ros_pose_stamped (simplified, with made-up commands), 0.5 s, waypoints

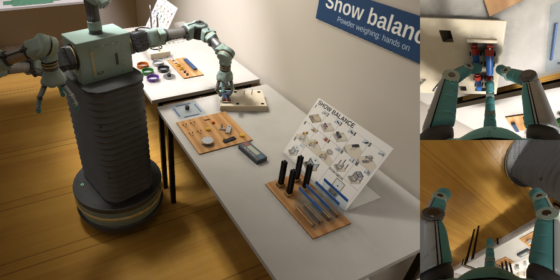R 339 -328 304, 0 0 -100, 0 100 0, 142, tips 0 -82 147, 71 41 147, -71 41 147. L 341 558 67, -7 6 -100, -11 -99 -5, 32, tips 0 21 147, 22 -13 147, -21 -12 147. Base. Camera 1681 -694 1029, -62 54 -58, 64 77 2
right_pose: {position: {x: 0.3395, y: -0.3283, z: 0.3041}, orientation: {x: -0.001, y: -1.000, z: 0.000, w: 0.002}}
right_gripper: {position: 0.1421}
right_thumb: {thumb_x: 0.0000, thumb_y: -0.0818, thumb_z: 0.1467}
right_index: {index_x: 0.0707, index_y: 0.0408, index_z: 0.1467}
right_middle: {middle_x: -0.0707, middle_y: 0.0408, middle_z: 0.1467}
left_pose: {position: {x: 0.3415, y: 0.5576, z: 0.0670}, orientation: {x: -0.998, y: 0.053, z: 0.038, w: 0.026}}
left_gripper: {position: 0.0317}
left_thumb: {thumb_x: 0.0000, thumb_y: 0.0211, thumb_z: 0.1469}
left_index: {index_x: 0.0224, index_y: -0.0126, index_z: 0.1474}
left_middle: {middle_x: -0.0214, middle_y: -0.0122, middle_z: 0.1474}
base: {forward: 0.0000, left: 0.0000, turn_left: 0.000}

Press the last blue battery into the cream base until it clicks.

right_pose: {position: {x: 0.3389, y: -0.3281, z: 0.3045}, orientation: {x: -0.001, y: -1.000, z: 0.000, w: 0.001}}
left_pose: {position: {x: 0.3573, y: 0.5472, z: 0.0811}, orientation: {x: -0.999, y: 0.054, z: 0.003, w: 0.002}}
left_gripper: {position: 0.0087}
left_thumb: {thumb_x: 0.0000, thumb_y: 0.0088, thumb_z: 0.1469}
left_index: {index_x: 0.0117, index_y: -0.0068, index_z: 0.1470}
left_middle: {middle_x: -0.0112, middle_y: -0.0066, middle_z: 0.1470}
base: {forward: -0.0001, left: -0.0001, turn_left: -0.001}
